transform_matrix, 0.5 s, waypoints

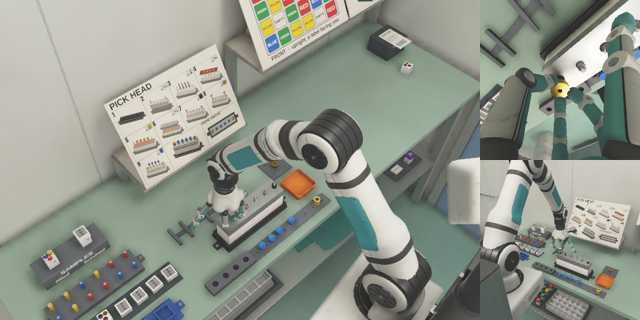R 559 1 133, 0 0 -100, -98 21 0, 20, tips 0 -18 146, 95 -31 143, 11 14 145, -10 15 146, -96 -31 142. Camera -5 597 1409, 41 -48 -78, -76 -65 0
matrix: -0.215 -0.977 -0.003 0.559 -0.977 0.215 -0.002 0.001 0.002 0.003 -1.000 0.133; gripper: 0.020; thumb: 0.000 -0.018 0.146; index: 0.095 -0.031 0.143; middle: 0.011 0.014 0.145; ring: -0.010 0.015 0.146; little: -0.096 -0.031 0.142

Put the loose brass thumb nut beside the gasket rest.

matrix: -0.206 -0.979 0.002 0.559 -0.979 0.206 0.003 0.001 -0.003 -0.001 -1.000 0.136; gripper: 0.006; thumb: 0.000 -0.010 0.141; index: 0.100 -0.032 0.140; middle: 0.006 0.010 0.142; ring: -0.005 0.009 0.142; little: -0.096 -0.031 0.143
